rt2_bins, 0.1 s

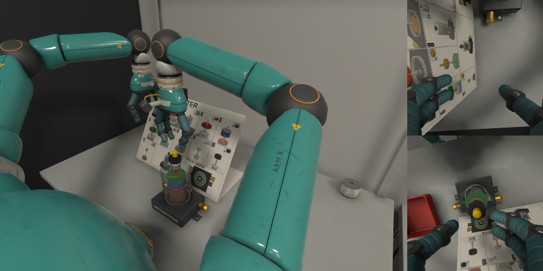R 412 60 254, 0 0 -100, 28 96 0, 44, tips 0 -31 145, 12 30 147, -12 30 147. L 530 265 236, -1 0 -100, -97 24 1, 64, tips 0 41 145, 12 -39 147, -12 -40 147. Base. Camera 0 -261 563, 76 43 -50, 49 -87 0

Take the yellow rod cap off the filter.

0 128 128 127 128 128 128 168 128 129 128 128 127 128 128 127 128 128 128 128 128 128 128 127 128 128 128 128 128 128 128 128 128 128 128 128
